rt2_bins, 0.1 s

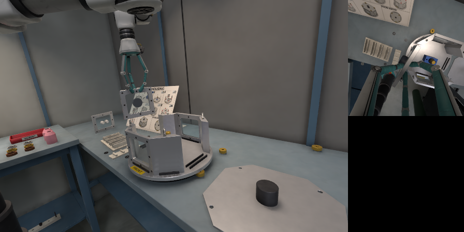R 404 -395 284, 0 0 -100, -70 -72 0, 18, tips 0 -13 202, 16 7 201, -16 7 200. Base. Camera -237 -728 328, 94 25 -25, 23 -97 -10

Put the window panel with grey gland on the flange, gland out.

0 127 122 126 128 128 128 250 128 128 128 128 128 128 128 128 128 128 128 128
